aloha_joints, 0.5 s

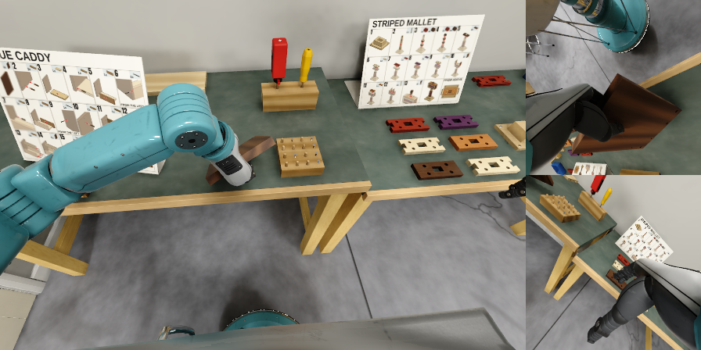R joints -31 36 66 129 71 -86 -11, 271 -506 954, 0 0 -100, 100 0 0, 96, tips 15 -12 123, 21 106 124, 4 106 125. L joints 66 23 -67 114 53 -86 -85, 475 21 942, 79 -10 -60, 58 44 68, 11, tips 15 -36 124, 20 -62 125, 4 -62 126. Torso joints 298. Base. Head -5 55. Camera 144 -6 1342, 57 -5 -82, -9 -100 0
[1.158, 0.398, -1.170, 1.997, 0.930, -1.506, -1.486, 0.11, 0.015, -0.036, 0.124, 0.020, -0.062, 0.125, 0.004, -0.062, 0.126, -0.535, 0.635, 1.152, 2.256, 1.244, -1.501, -0.196, 1.00, 0.015, -0.012, 0.123, 0.021, 0.106, 0.124, 0.004, 0.106, 0.125, 0.298, 0.000, 0.000, 0.000, -0.086, 0.959]

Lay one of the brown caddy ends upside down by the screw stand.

[1.189, 0.352, -1.345, 2.028, 0.772, -1.575, -1.563, 0.00, 0.019, -0.078, 0.099, 0.019, -0.031, 0.110, 0.005, -0.044, 0.117, -0.535, 0.634, 1.153, 2.256, 1.245, -1.501, -0.197, 1.00, 0.015, -0.012, 0.123, 0.021, 0.106, 0.124, 0.004, 0.106, 0.125, 0.298, 0.000, 0.000, 0.000, -0.084, 0.959]
